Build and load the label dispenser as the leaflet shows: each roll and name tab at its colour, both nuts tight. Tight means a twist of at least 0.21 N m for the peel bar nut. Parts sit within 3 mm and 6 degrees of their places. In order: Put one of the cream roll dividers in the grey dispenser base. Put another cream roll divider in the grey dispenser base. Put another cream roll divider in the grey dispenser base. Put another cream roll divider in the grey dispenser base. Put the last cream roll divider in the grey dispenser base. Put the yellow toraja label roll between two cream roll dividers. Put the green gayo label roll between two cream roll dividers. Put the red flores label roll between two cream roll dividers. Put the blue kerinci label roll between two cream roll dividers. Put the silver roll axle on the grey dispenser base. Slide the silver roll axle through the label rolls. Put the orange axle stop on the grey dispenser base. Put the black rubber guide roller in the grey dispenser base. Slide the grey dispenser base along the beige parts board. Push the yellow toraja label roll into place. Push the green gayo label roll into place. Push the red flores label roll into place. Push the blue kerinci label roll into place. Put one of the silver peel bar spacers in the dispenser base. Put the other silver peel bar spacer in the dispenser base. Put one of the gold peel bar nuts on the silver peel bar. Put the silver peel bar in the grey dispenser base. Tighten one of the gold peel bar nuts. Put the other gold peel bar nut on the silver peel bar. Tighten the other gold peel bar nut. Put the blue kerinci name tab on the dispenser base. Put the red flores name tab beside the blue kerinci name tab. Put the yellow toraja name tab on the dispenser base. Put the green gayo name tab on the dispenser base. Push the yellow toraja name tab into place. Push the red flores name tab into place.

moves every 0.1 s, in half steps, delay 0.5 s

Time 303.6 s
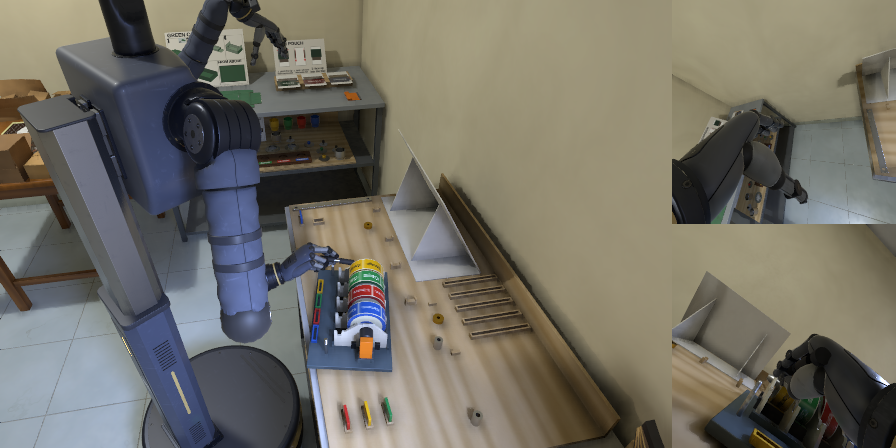C538 R496698459587544522542410513000t513549621i523550624m510559628r490543556l478542551e458656379 L451603585500600499425499434096t515512623i521394624m504394625r487393622l472396602e382617569

R498500496501506502500t503507497m500488494 L493498499500500500500
R507504484t502504499m500491496 L515500494500502500500
R506504482499514503500 L520498490
Rt501500500m499492496 L510498492500502500500
Rm500492496
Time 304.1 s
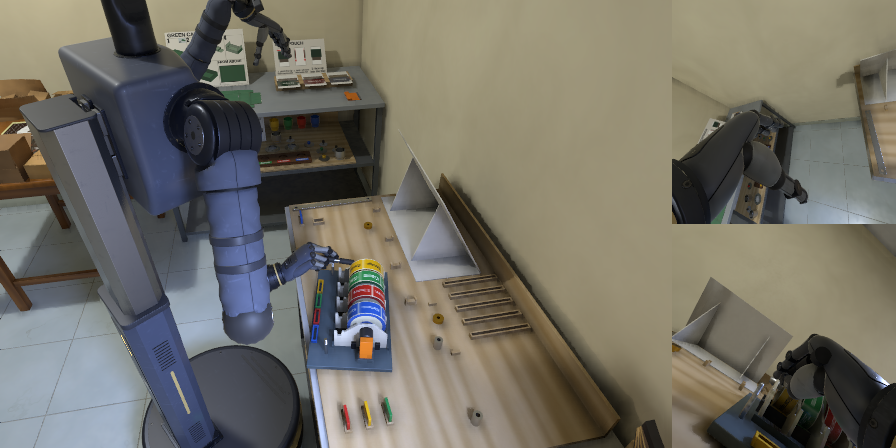C538 R496697461586543525541410515000t514550620i522545623m505553626r490543555l478542551e458656378 L451603585500600499425499434096t515512623i521394624m504394625r487393622l472396602e384617570

R503504492
hold
R499500498500500500500
R500498500
Rm498491495
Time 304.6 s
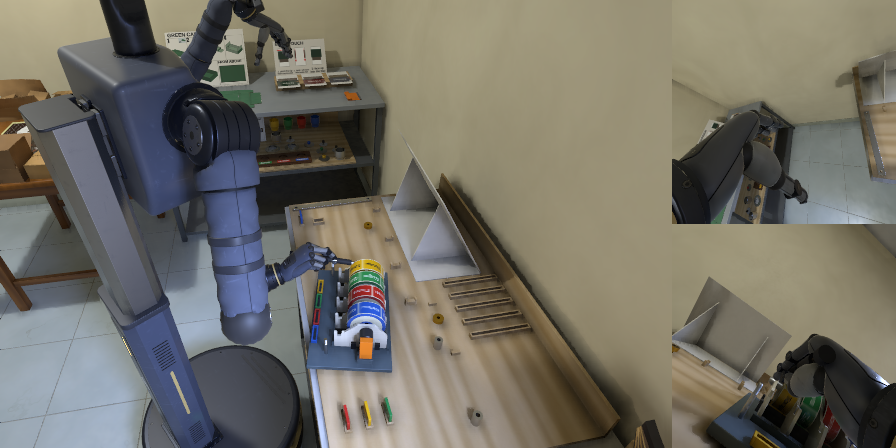C538 R496697460587543525541410514000t515554619i522544622m506550625r490543555l478542551e458656378 L453603584500600499424499435096t515512623i521394624m504394625r487393622l472396602e385617570

hold
Rt502501500
R502502495
Rm501492496 Li501500500r500505501
Lm501500500r500528499l501515506
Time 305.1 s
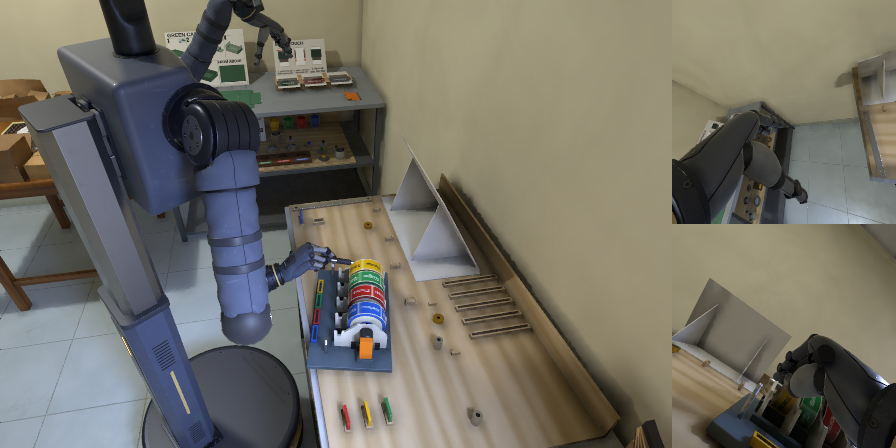C538 R496697460587543525541410514000t515554618i522544622m507550624r490543555l478542551e458656377 L453603584500600499424499435096t515512623i521394624m504394625r487393622l472396602e385617570

Li502500500m502500500r501560478l505546502
Rm499491496 Lr502558452l507563477
Rm498491495 Lr504534448l506547454
Ll503518458
Lr500500488l500500480
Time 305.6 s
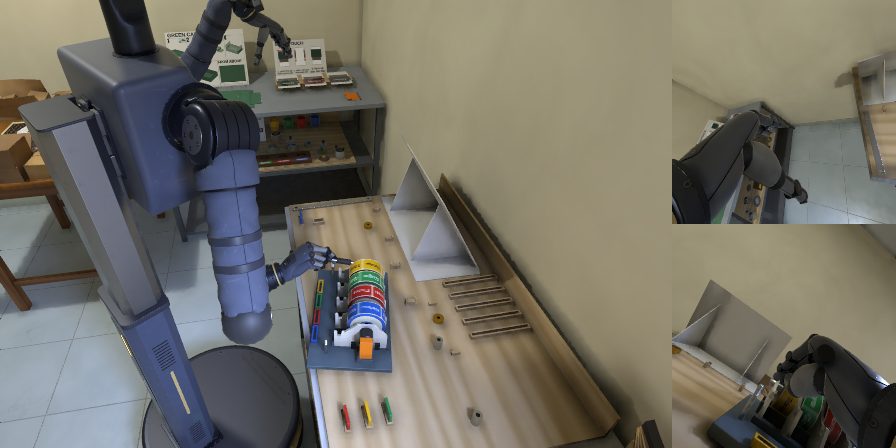C538 R496697460586543526540410515000t515554619i522544622m506550624r490543555l478542551e458656377 L453603584500600499424499435096t515512623i522394624m504394625r488397622l472396602e385617570

Ll501500496
L501500493500502500500t500494501i501510501m500507500l501500497
L503504486499508498500t500488501i501515501m500512500e489502500
L505510474498516496500t500488501i500514500m500512500l500499498e479502502
L506516463500524496500t500487500i500511500m500512500e470504501
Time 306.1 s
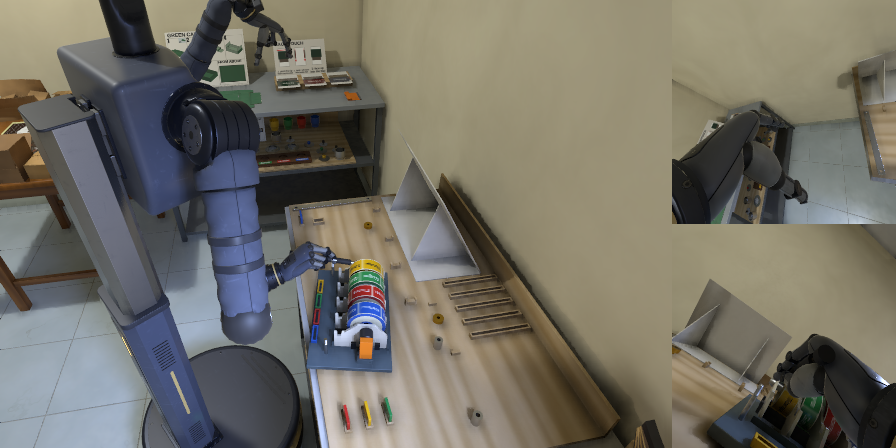C538 R496697461587543526540410514000t515554619i522544622m505550624r490543555l478542551e458656378 L453603585500600499424499435096t515512623i523394624m506394625r490460568l478462564e385617570

L509520453500530494500t500488500i500512500m500512500e465506499
L512524450498532494500t500487500i500513500m500512500e462506498
L511526448497532493500t500488500i500512500m500512500e462504498
L511526448497534493500t500489500i500505500m500512500e466508497
L509524449497534493500t500492500i500504500m500505500
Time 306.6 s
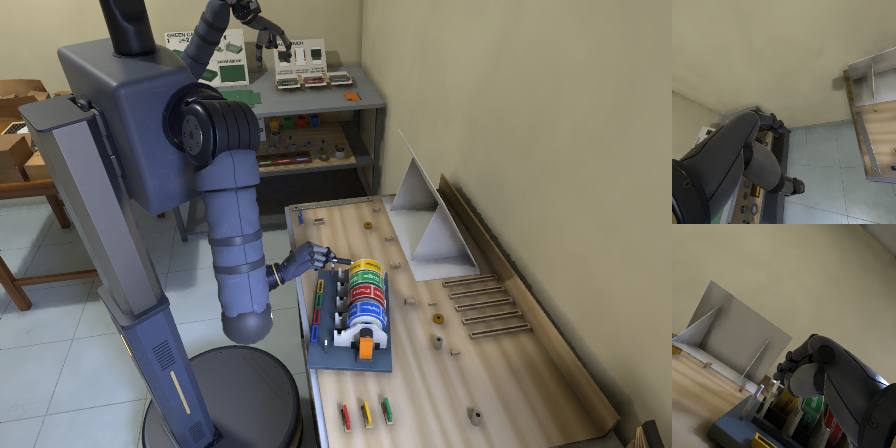C538 R496697461586543526540410515000t515554619i522544622m504549624r490543555l478542551e458656377 L454605581501600498419500441077t515500624i524410625m506406625r490460566l479461560e382617570

L507524449498534494500t500498500m500505500
L507524449498534494500t500498500i500502500
L510526451497534493500t500496499i500503499m500504499r500500499l500500499
L513528452497532493500t500499500i500501500m500501500r500499500l501500500
L513528452498532494500t500499500l501500500
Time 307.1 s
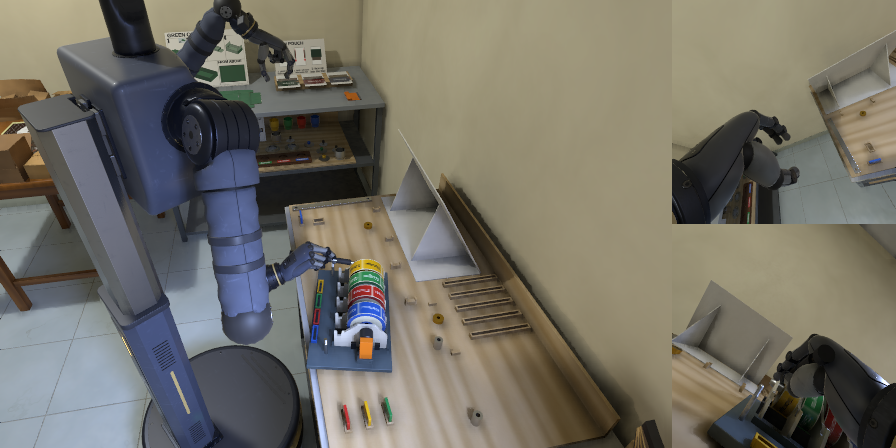C538 R496697461586543526540410515000t515554619i522544622m504549624r490543555l478542551e458656377 L457612568506600496405505468042t515482624i524426625m506425625r490460566l479461560e373619569

L514528449498534494500
Rt502500500 L513528447497534493500
L509528449497534493500
L507528449498534494500r500501500
L508528451498534494500
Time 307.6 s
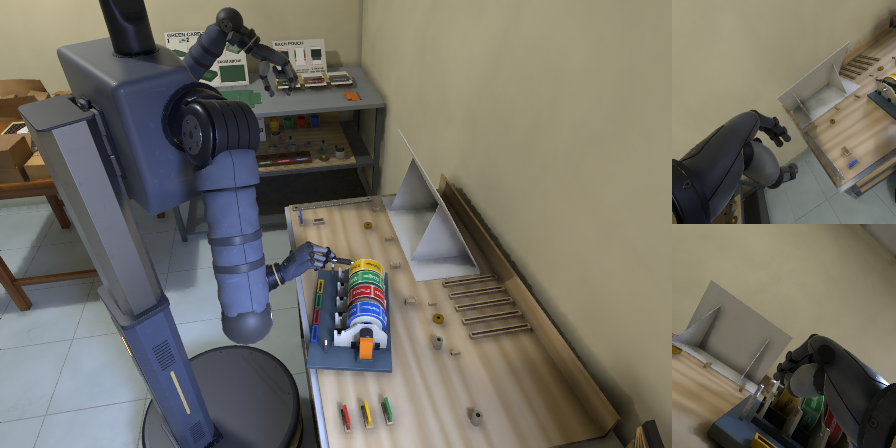C538 R496697461586543526540410515000t515554619i522544622m504549624r490543555l478542551e458655377 L460619555510599491400510499035t515478624i524429625m506429625r490460566l479461559e371625566

L511526452498532494500
L513526453497532493500
L514526451497534493500
L517526446498534494500
L522528443498532494500
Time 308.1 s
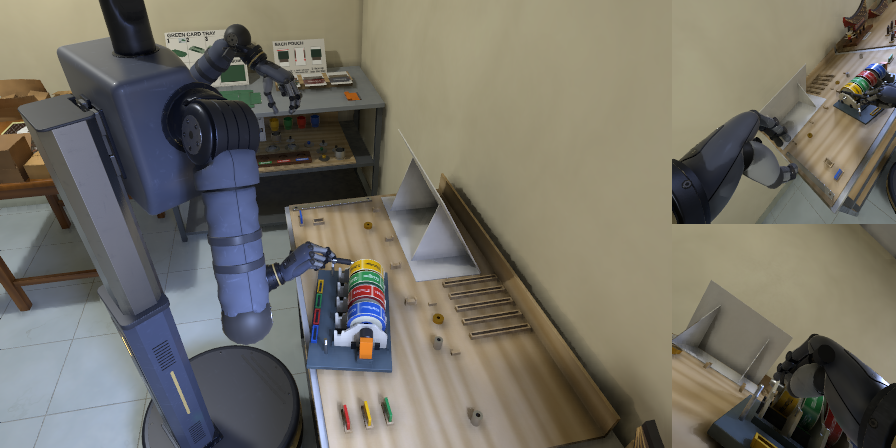C538 R496697461586543526540410515000t515553619i522544622m504549624r490543555l478542551e458655377 L463627542512598486406516530035t515478624i524429625m506428625r490460566l479461560e373631562

L529530438498530494500
Rt501500500 L535534432498530494500
Rm501491495 L540534428500530494500
L543536426500530494500
L545536425498530494500
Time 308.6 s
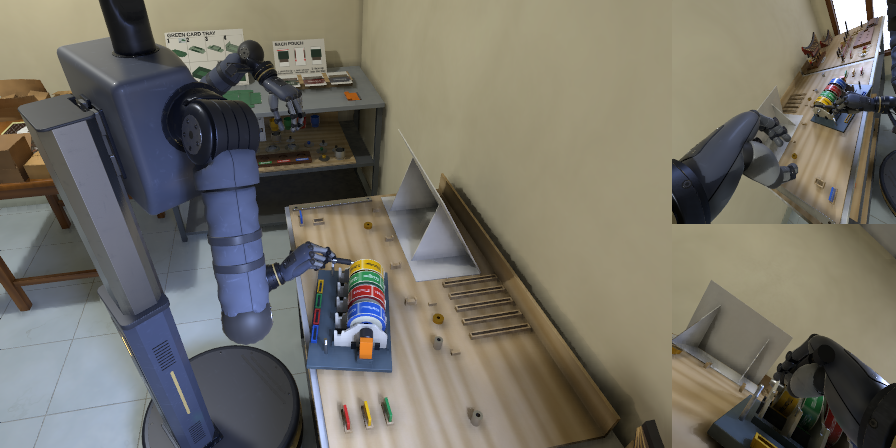C538 R496697461586543526540410515000t515553619i522544622m504549624r490543555l478542551e458655377 L467634529512597479420522557035t515478624i524429625m506428625r490460566l479461560e377636557

L544536428498530494500
L541534431498530494500
L541534431497530493500
L540536429497528493500e555494475
L541538425498528494500
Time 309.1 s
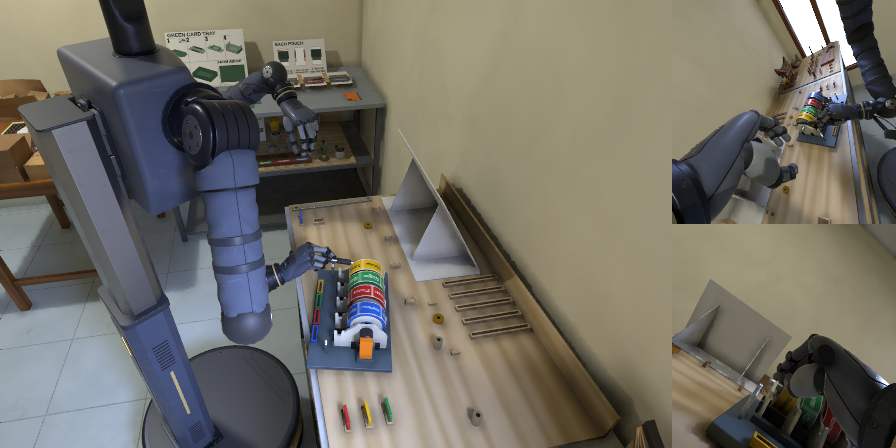C538 R496697460587543526540410514000t515553619i522544622m507549624r490543555l478542551e458655377 L477644510510596475441526576035t515478624i524429625m506428625r490460566l479461560e390641551

Rt501500500 L541538425500530494500
L540536423500530494500
L541534425498528494500
L540534428497528493500e563474463
L535536438498526494500e560462478
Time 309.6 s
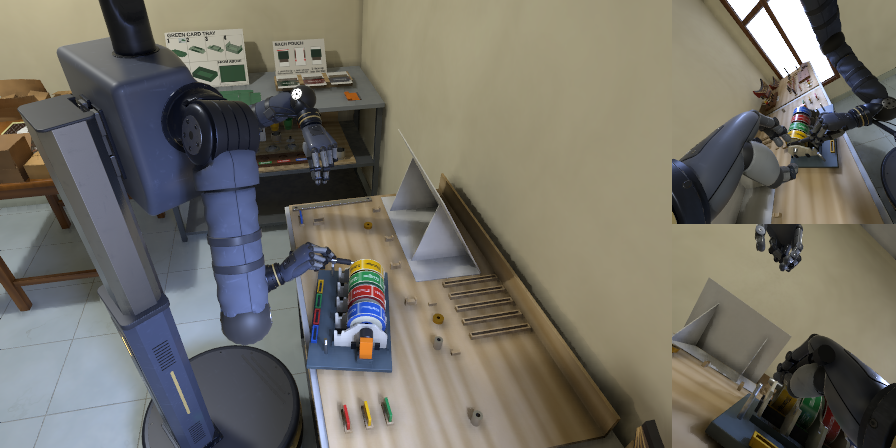C538 R496697460587543525541410514000t515553619i522544622m507549624r490543555l478542551e458656378 L488654492507595470466531589035t515478624i524429625m506428625r490460566l479461560e406642542

L529538454500518496500e547468483
L518540465498510496500e531480485
L507542475499504498500e516490491
Rm498490495 L502542484e509494496
L500540485e506496498
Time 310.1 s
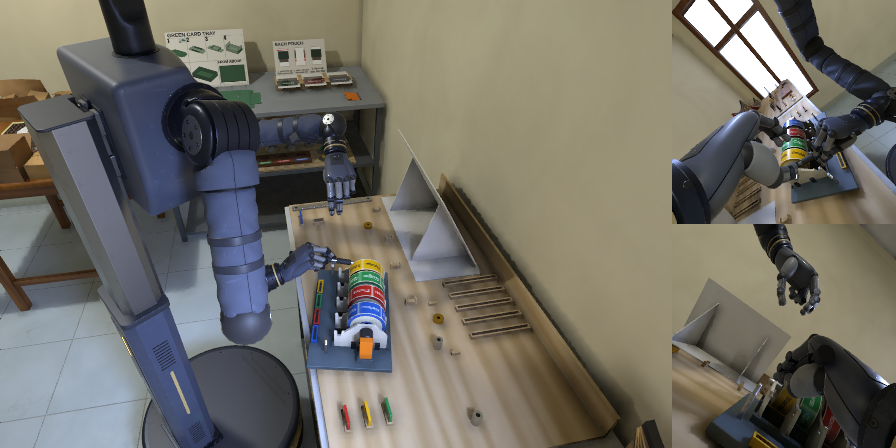C538 R496697460587543525541410514000t515553618i522544622m507549624r490543555l478542551e458656378 L499664472504594467493534594035t515478624i524429625m506428625r490460566l479461560e423639531

L501536487e506496498
Rt502500501 L500528489
L499516492e502498499
L498508494
hold
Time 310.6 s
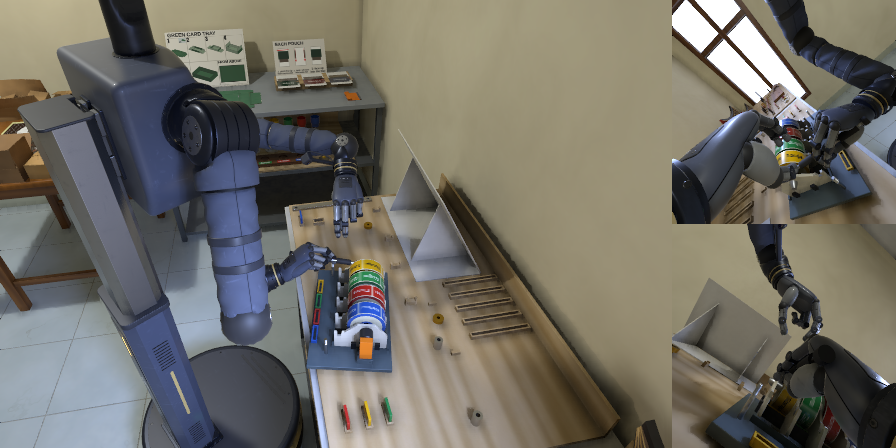C538 R496697460587543525541410514000t515553618i522544622m506549624r490543555l478542551e458656378 L503675464502594466500534594035t515478624i524429625m506428625r490460566l479461560e431633527

hold
hold
hold
Rm500490494
hold
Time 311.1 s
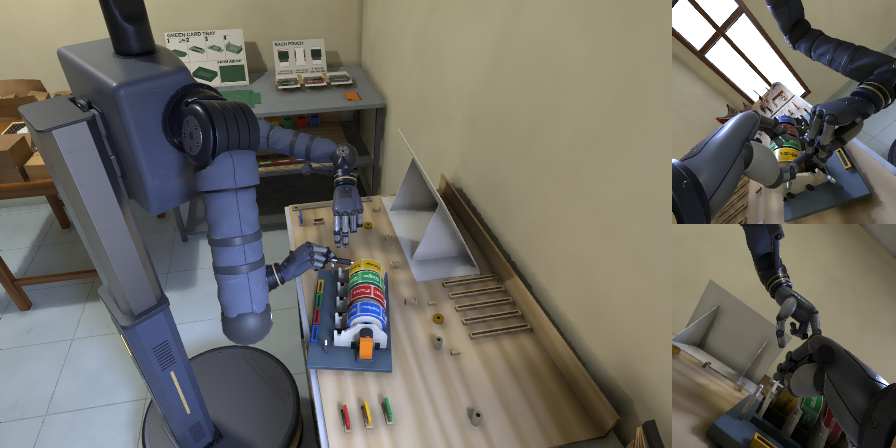C538 R496697460587543526540410514000t515553619i522544622m505549624r490543555l478542551e458656377 L503680462502594466500534594035t515478624i524429625m506428625r490460566l479461560e432633527

L499498498
Rt502500500i499498500 L498498496
hold
Ri499497499 L500500500
Rm498490494
hold
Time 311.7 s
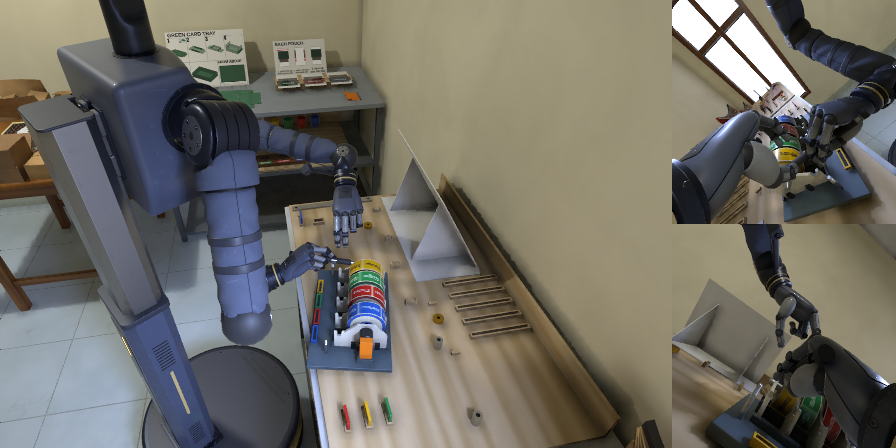C538 R496697460587543525540410514000t516554619i522544622m507549624r490543555l478542551e458656377 L503680462503594466500534594035t515478624i524429625m506428625r490460566l479461560e432633527

L501504497
Rt503501500m500490495 L500508496500502500500e506494498
L501510491
L501510493e509492496
L501512493
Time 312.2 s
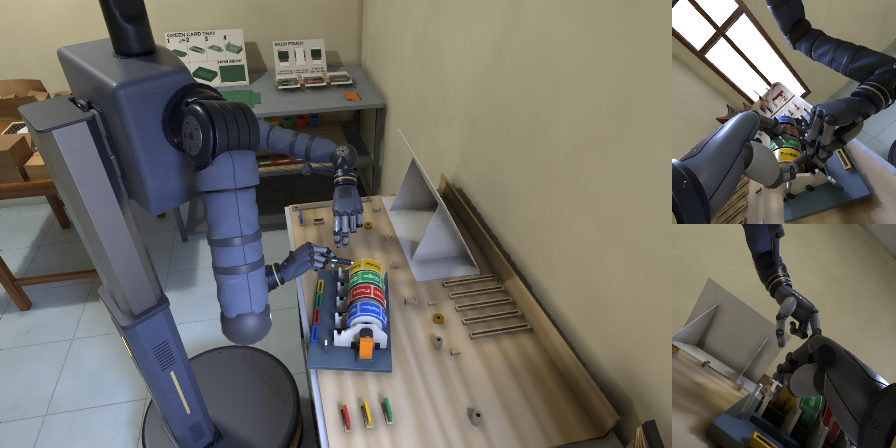C538 R496697460587543525540410514000t515553619i522544623m506549624r490543555l478542551e458656378 L503680462503594466500534594035t515478624i524429625m506428625r490460566l479461560e432633527

L501510493500502500500
L501512491501502502500e510494494
L501510493
L502510495
L502510495500502500500e507494495
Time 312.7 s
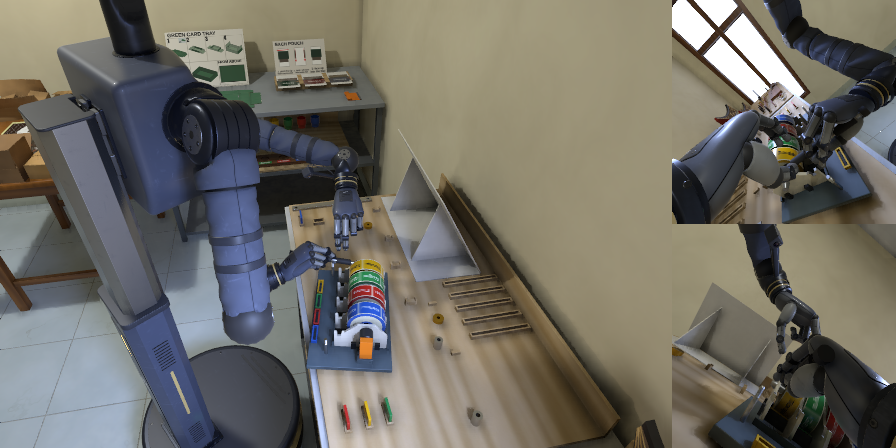C538 R496696461586542528540409515000t514553619i522544623m503548624r490543555l478542551e459655377 L503682461502594466500534594035t515478624i524429625m506428625r490460566l479461560e433632526

L500510494
L500510496
L500510494
L501510493501502502500
Rt502501499 L501510491
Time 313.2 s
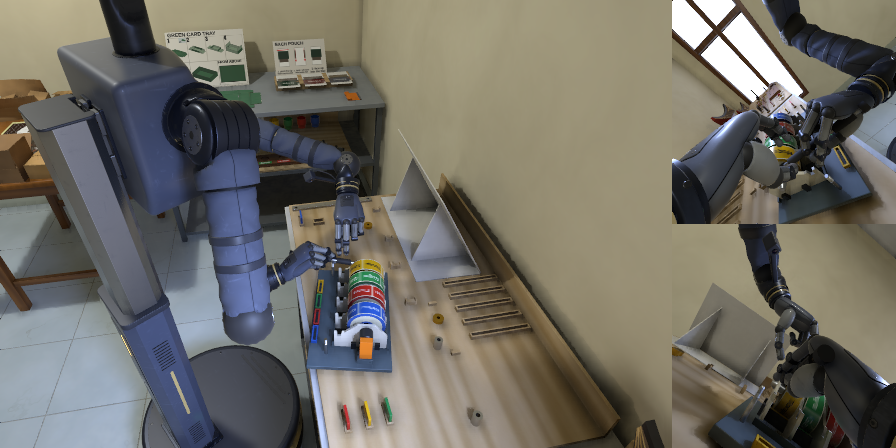C538 R496696461586542528539409515000t514553619i522544623m503548624r490543555l478542551e459655377 L503685460501594466501534594035t515478624i524429625m506428625r490460566l479461560e435631524

L501510491
L500510494
L500510494
L500510494
L500510494
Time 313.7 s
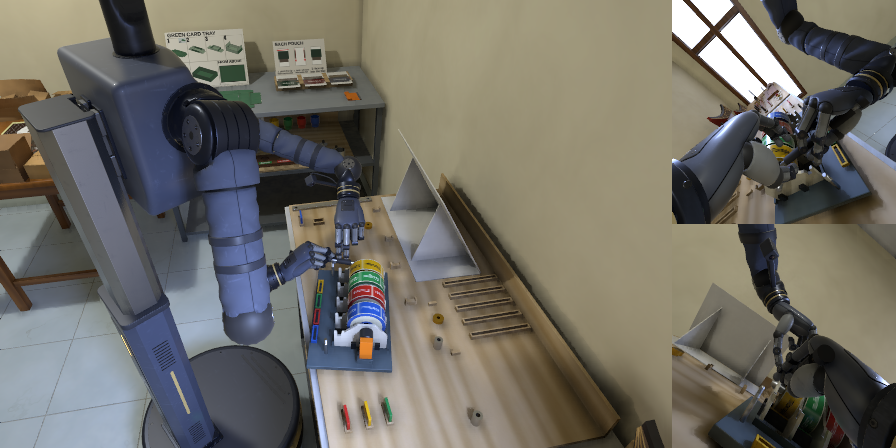C538 R496696461586542528539409515000t514553619i522544623m503548624r490543555l478542551e459656377 L504688459500594466503534594035t515478624i524429625m506428625r490460566l479461560e436630522

L500510494
L497510493
Rt502501501m502490494 L497510493
L500510494
Rt501501500 L500508496
